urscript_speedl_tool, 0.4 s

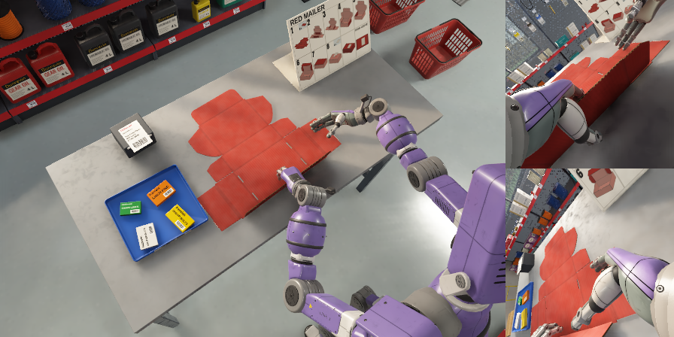R 325 1157 725, -78 26 -57, -33 60 73, 96, tips 15 -13 123, 21 106 124, 4 106 125, -12 107 121. L 207 1205 521, -3 100 9, 38 10 -92, 52, tips 15 -13 125, 21 -80 126, 4 -80 125, -12 -81 121. Base. Camera 1235, 5 90 43, 100 -6 0

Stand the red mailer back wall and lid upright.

speedl(in_tool([0.000, 0.000, 0.000, 0.00, 0.00, 0.00]), a=5) # right
rq_move(0) # right
set_thumb([0.000, 0.000, 0.000]) # right
set_index([0.000, 0.000, 0.000]) # right
set_middle([0.000, 0.000, 0.000]) # right
set_ring([0.000, 0.000, 0.000]) # right
speedl(in_tool([0.020, 0.019, 0.000, 0.01, -0.05, -0.41]), a=5) # left
rq_move(115) # left
set_thumb([0.000, 0.000, 0.000]) # left
set_index([0.000, 0.000, 0.000]) # left
set_middle([0.000, 0.000, 0.000]) # left
set_ring([0.000, 0.000, 0.000]) # left
set_base([0.000, 0.000, 0.000])
